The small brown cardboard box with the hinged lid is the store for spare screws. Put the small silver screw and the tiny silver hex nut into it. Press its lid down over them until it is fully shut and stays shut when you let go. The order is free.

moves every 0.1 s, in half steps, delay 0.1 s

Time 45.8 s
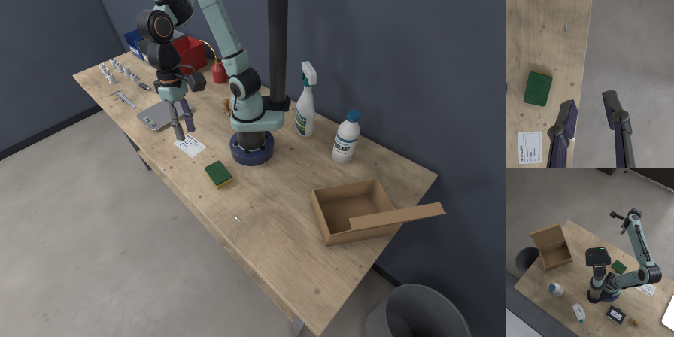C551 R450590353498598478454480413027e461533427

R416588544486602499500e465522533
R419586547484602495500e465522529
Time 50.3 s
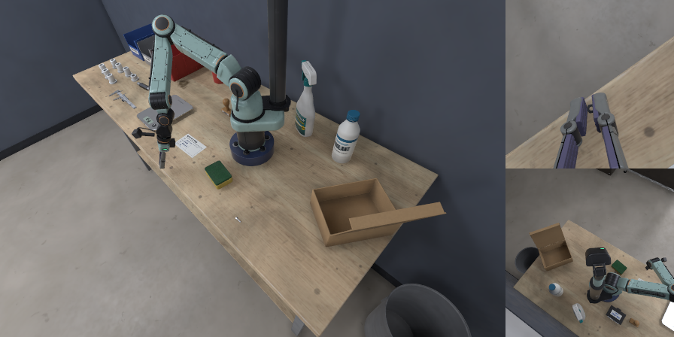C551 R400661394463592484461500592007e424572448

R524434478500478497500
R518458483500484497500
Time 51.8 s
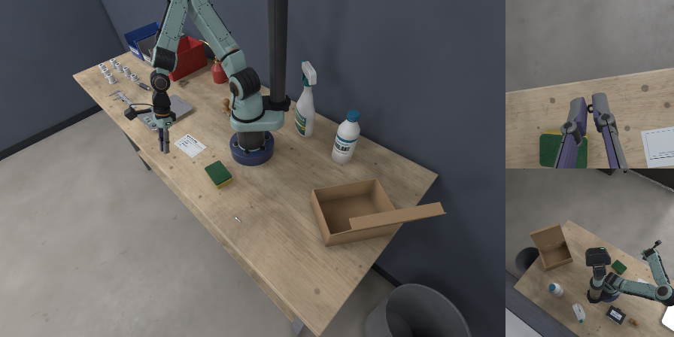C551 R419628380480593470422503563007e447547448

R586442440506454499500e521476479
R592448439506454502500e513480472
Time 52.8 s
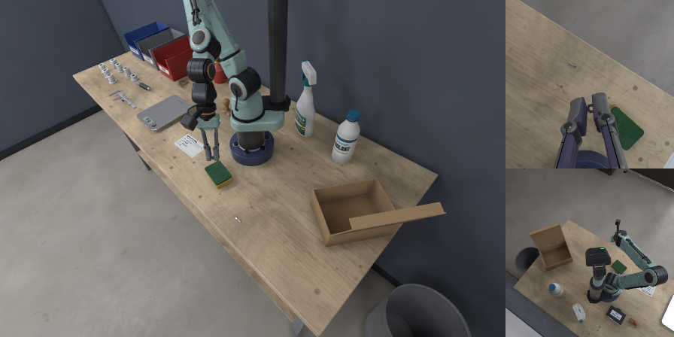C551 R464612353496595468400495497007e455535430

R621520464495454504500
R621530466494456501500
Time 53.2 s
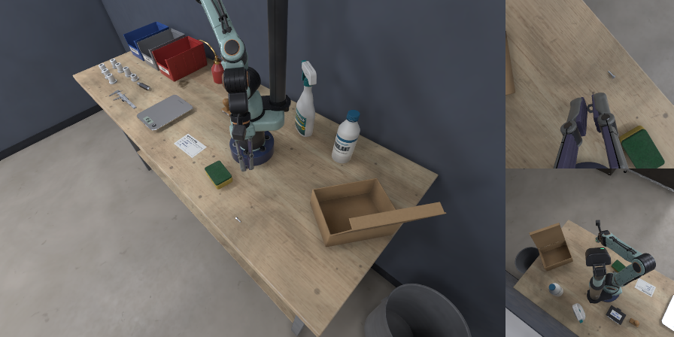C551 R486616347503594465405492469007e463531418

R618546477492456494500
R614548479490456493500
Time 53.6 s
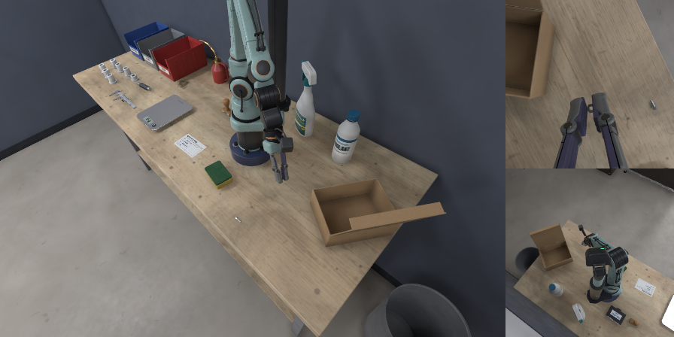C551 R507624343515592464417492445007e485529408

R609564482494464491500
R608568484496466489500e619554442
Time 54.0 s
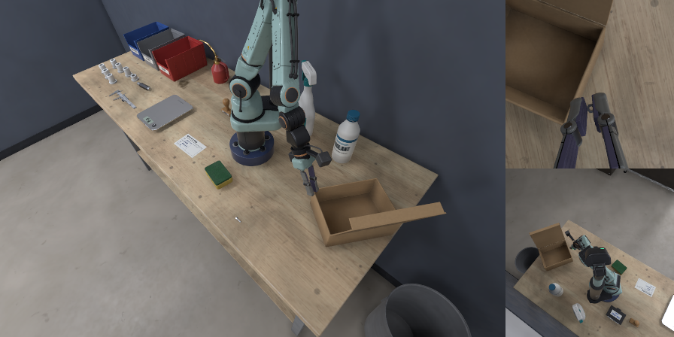C551 R527636340528590466431494428007e509535398

R602584487498472489500
R595586487498474489500
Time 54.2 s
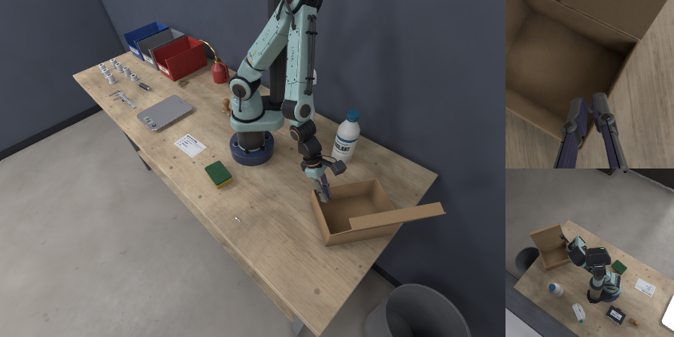C551 R537643339534589469438496422007e518542393

R584582489498478489500
R571576489497482490500
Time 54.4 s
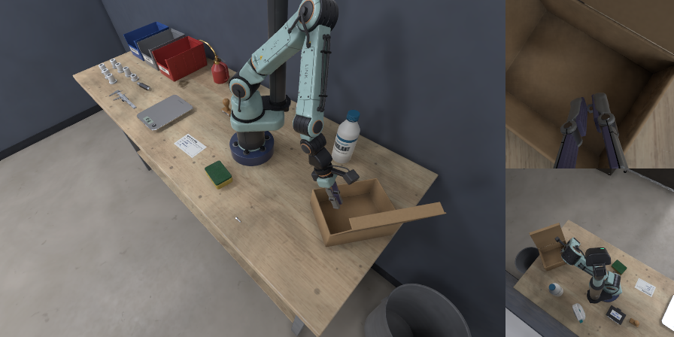C551 R545651338539588472445498417007e526549388

R554566491499488492500e543568470
R539558492499492494500
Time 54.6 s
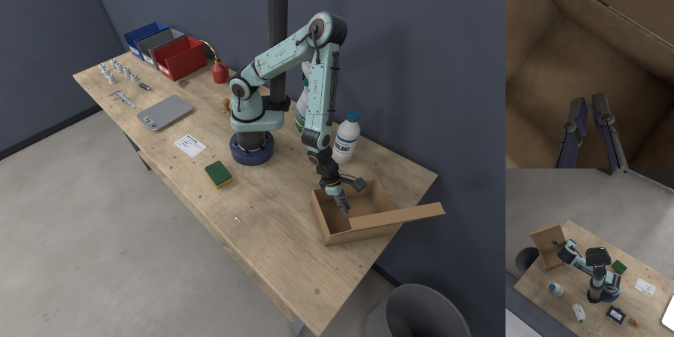C551 R551658338543586474449499414007e530556384

R522546494500496497500
R511536496498496499520
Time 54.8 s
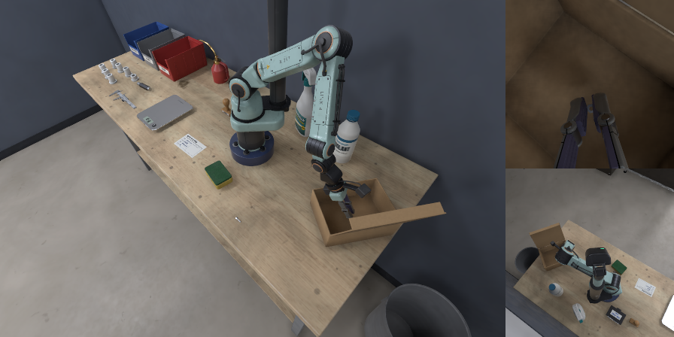C551 R555663337545586475451500413007e534562382

R504520498
hold
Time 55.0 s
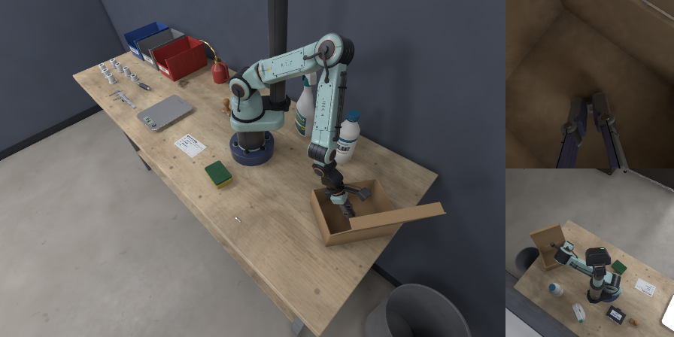C551 R556667337545586475452500412008e535565380

hold
R498500499
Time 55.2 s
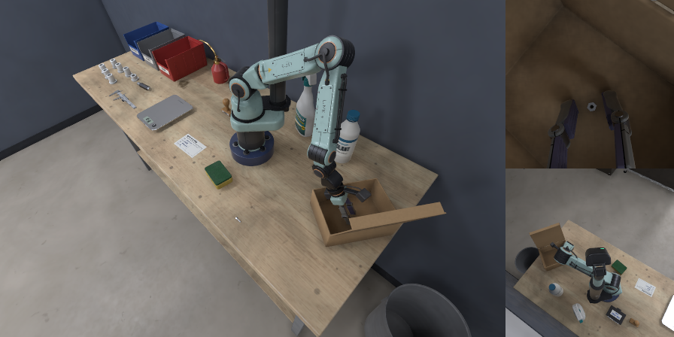C551 R556667337545585475452500412027e536566380

hold
hold
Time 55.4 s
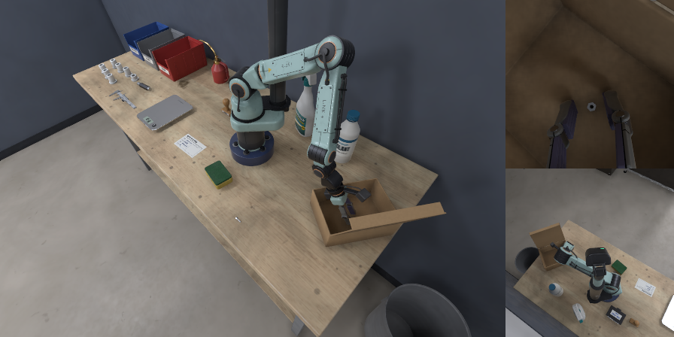C551 R555667337545585475452499412027e536566380

hold
R496470499
R487440500501502498500
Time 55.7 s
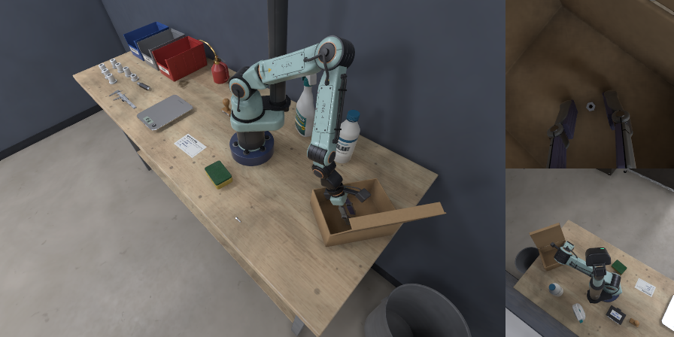C551 R555667337545585475452499412027e535566379

R467412500
R446406499501502498500e446424522
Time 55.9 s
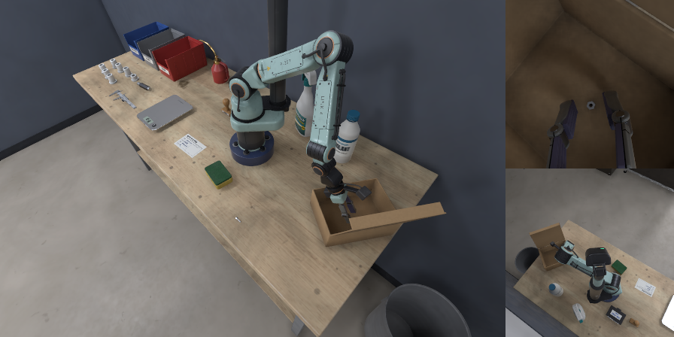C551 R555662336546585475452500412027e533562381

R423414499500504497500
R406428501500506497500
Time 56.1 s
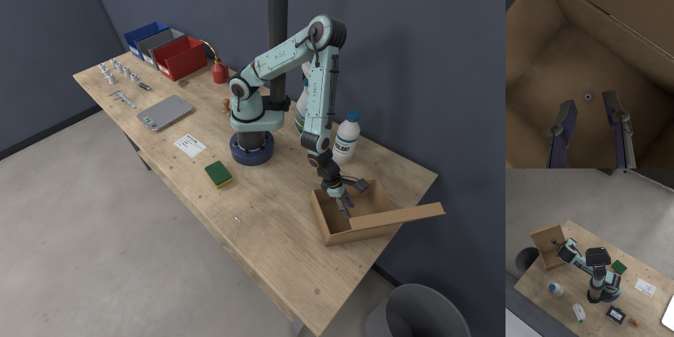C551 R550654336546585475451500413027e528555383

R392454503501508498500
R384474505502510501500
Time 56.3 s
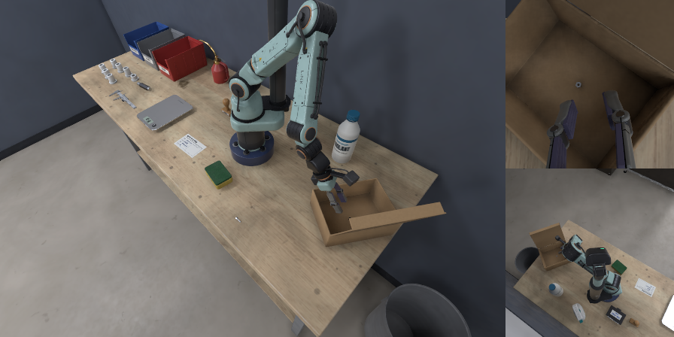C551 R542647337546585474450500414027e522549384

R381494505503512502500e451486473
R378504505503512502500e455498463
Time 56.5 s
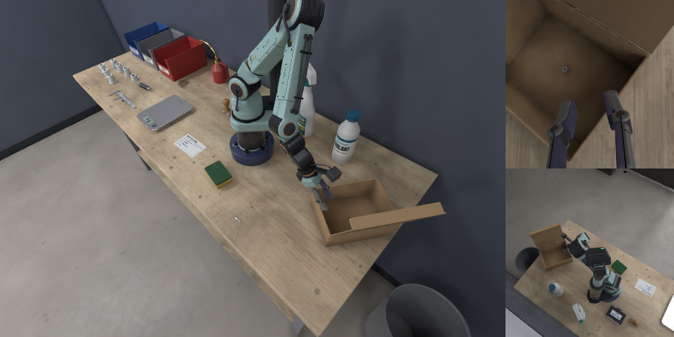C551 R532644337546585473447501415027e516545382

R378514505503512502500
R378518505502514504500
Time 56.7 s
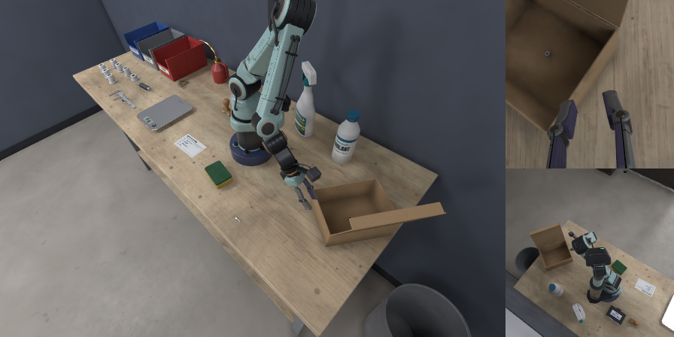C551 R521644337544585472444501417027e512545380

R380520509502514504500
R381520515502514504500
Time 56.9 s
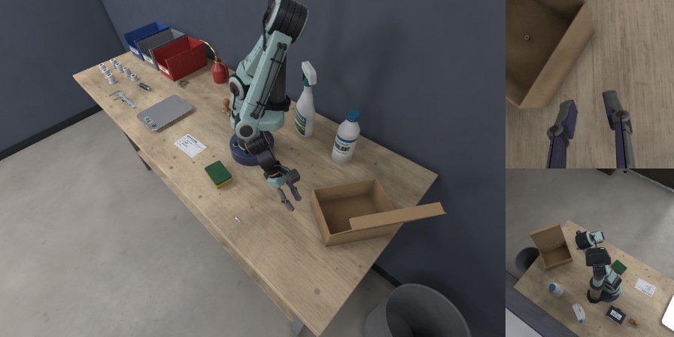C551 R510645338542586470441501420027e508546375

R380520519502516501500e434524445
R380520522500516503500
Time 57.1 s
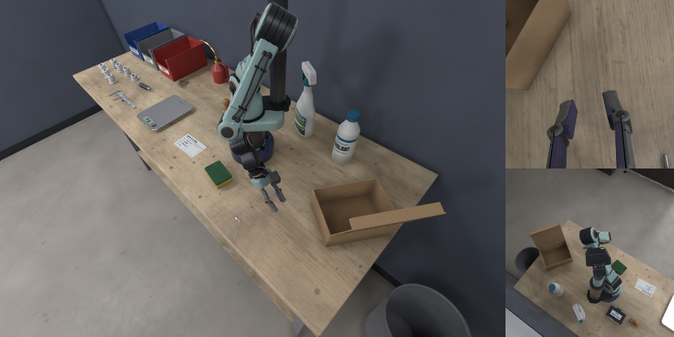C551 R499647339540586469437501422027e502547370

R387522523500516503500
R400524522500514503500
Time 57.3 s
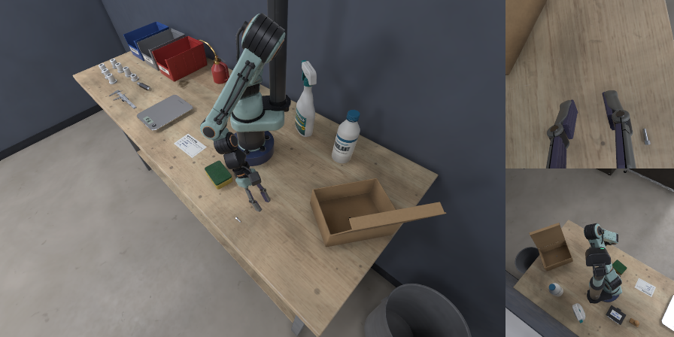C551 R488649341538587467433501426027e496550365

R417528520502512501500
R431530518502510501500
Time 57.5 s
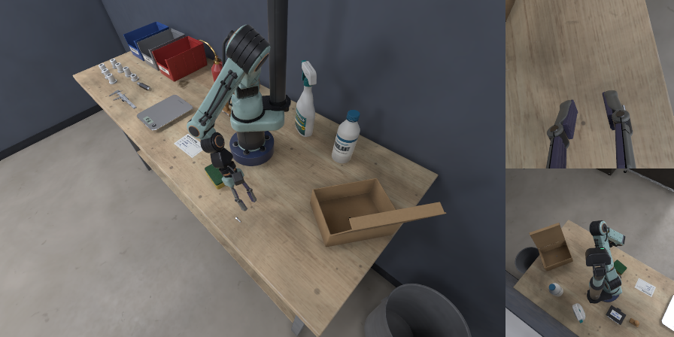C551 R478651343535587465430500429027e488552361

R446528514500508503500
R459524511500506503500e467532477
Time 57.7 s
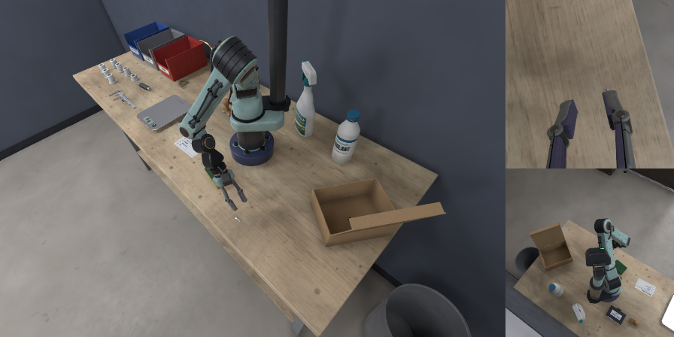C551 R472654344534587465427501431027e482555358

R475516506
hold
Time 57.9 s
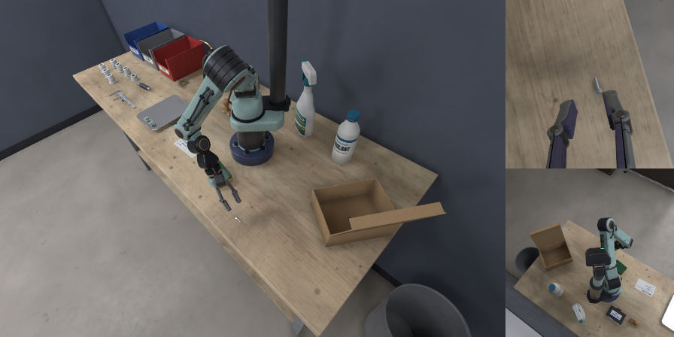C551 R468656346533587464426500433027e479558356

hold
hold
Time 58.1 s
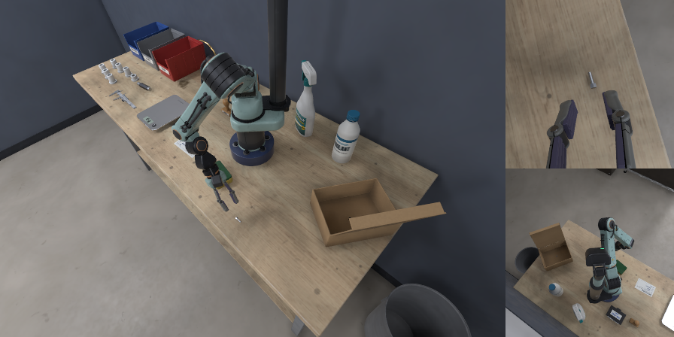C551 R466657346532587464426500433027e478560355

R510520487
R517540478500496500500
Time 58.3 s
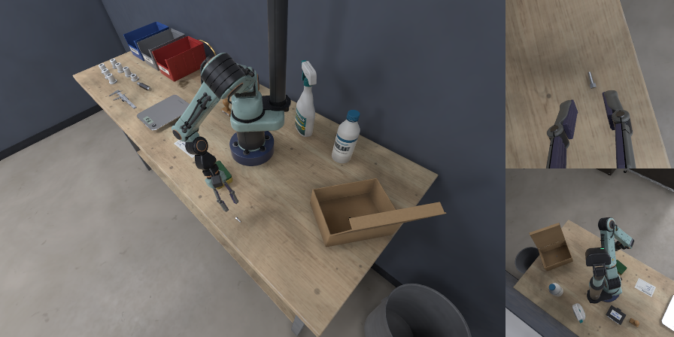C551 R466657346532587464426500433027e478560355

R521554473
R517550478500496500500
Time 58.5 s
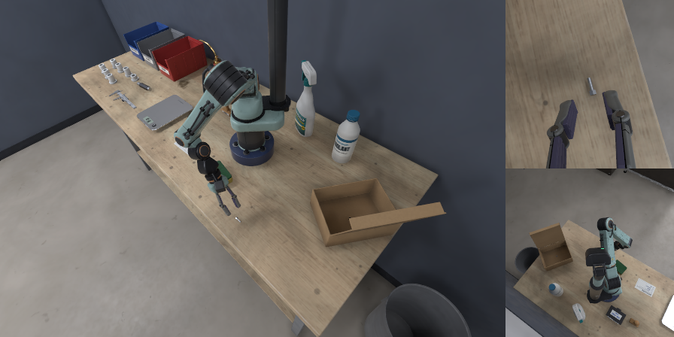C551 R468661343533587464426500432027e479563353

R511542486
R506532492500498500500
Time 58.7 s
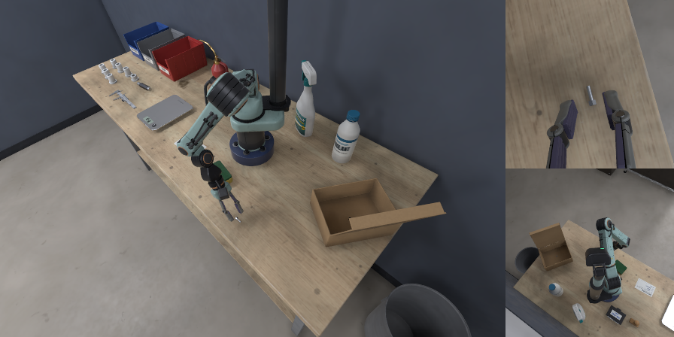C551 R469666341533587465427500432027e479567351

R502520497
R501510498
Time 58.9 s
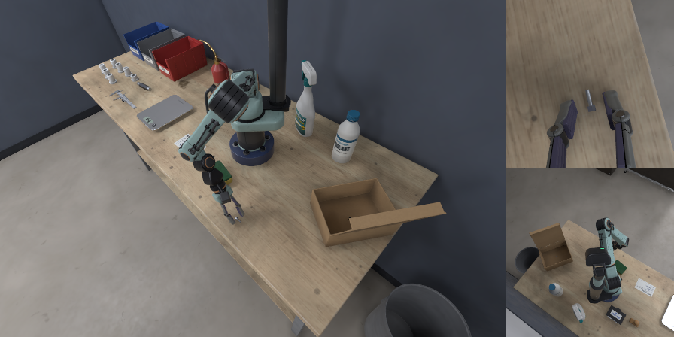C551 R470669341533587465427500431027e479570349

R500506500
R500506500500500500490
R500506500500500500490
R500506500500500500490
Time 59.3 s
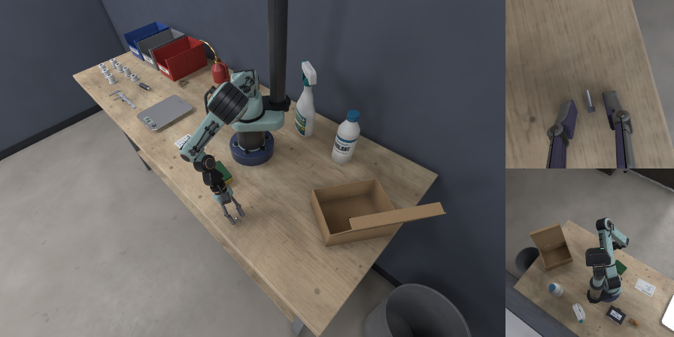C551 R470669341534587465428500431027e479571349

hold
R500506500502500501478
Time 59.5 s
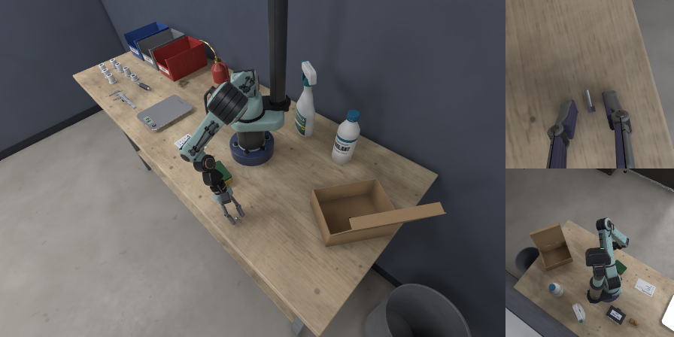C551 R470669341534587465428500431022e479571349

hold
hold
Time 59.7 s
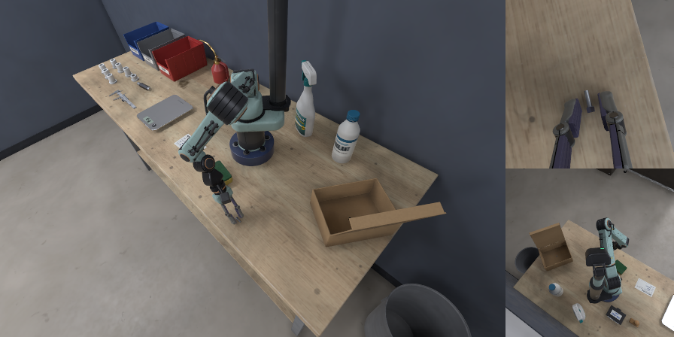C551 R470669341534587465428500431018e479571349

R502506501500500500500
hold
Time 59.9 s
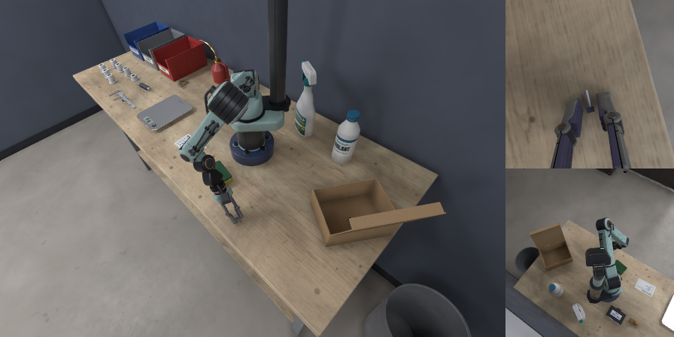C551 R470669341533587465428500431010e479571349

hold
R503502500
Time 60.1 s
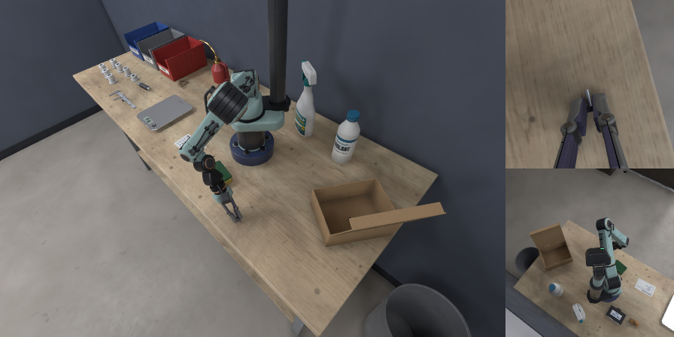C551 R470669341533587465428500431007e479571349

R508482499
R519458495500498500500e531460519
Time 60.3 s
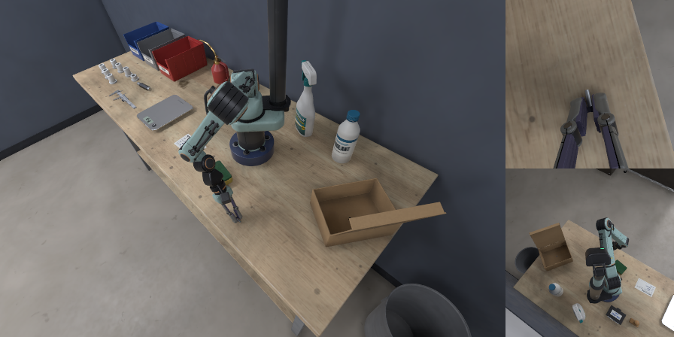C551 R470669341533587465428500431007e479571349

R543440490500494500500
R569434485501490498500
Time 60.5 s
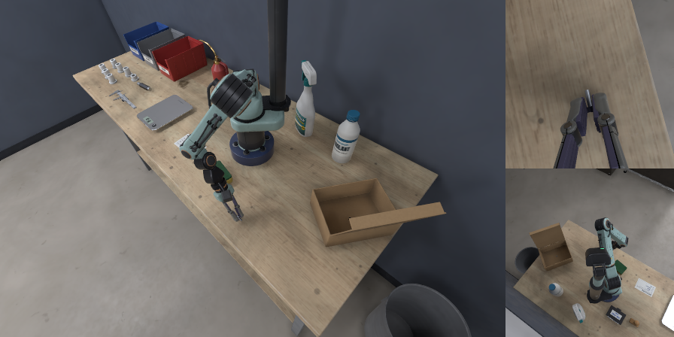C551 R472665340533587465428500431007e481568350

R591442483500488497500
R596450483500488497500
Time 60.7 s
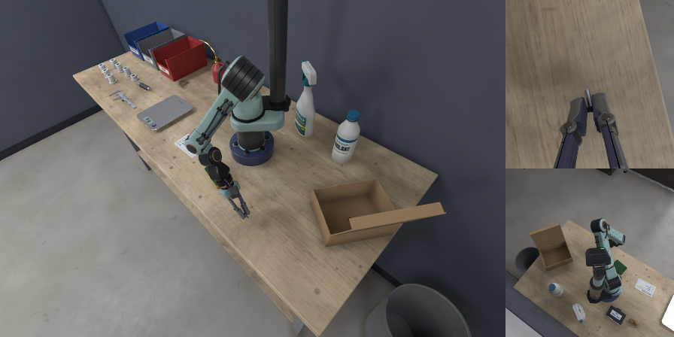C551 R479659339535587466430500428007e487561354

R592462487498488499500e568458549
R580468488498488499500e557470544
